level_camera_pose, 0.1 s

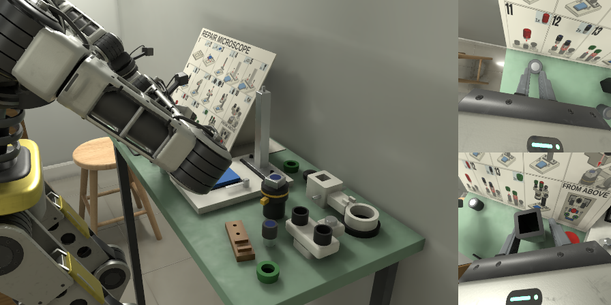R -110 422 967, 34 70 62, 88 0 -48, 56. L -226 421 1159, 44 87 23, 44 1 -90, 18. Base. Camera 484, 0 44 90, 100 1 0
R473606492534570562588500452056 L444605540544587523544501410018 B500500500

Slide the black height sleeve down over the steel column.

R473606492534571562588500452056
